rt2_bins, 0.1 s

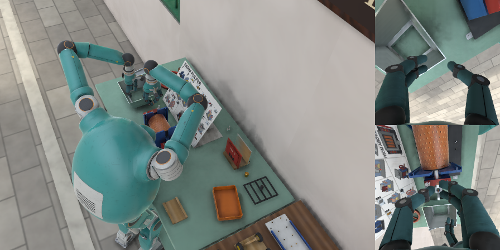R 373 148 244, 0 0 -100, -88 48 0, 7, tips 0 -13 145, 12 10 146, -12 11 146. L 402 341 169, 0 0 -100, -90 -43 0, 39, tips 0 29 145, 12 -28 147, -12 -28 147. Base. Camera -528 -728 1581, 52 37 -77, 62 -79 4

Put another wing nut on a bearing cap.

0 125 138 113 128 128 133 255 128 128 128 128 128 128 128 128 128 128 128 128 128 128 128 175 128 128 128 128 128 128 128 128 128 128 128 128
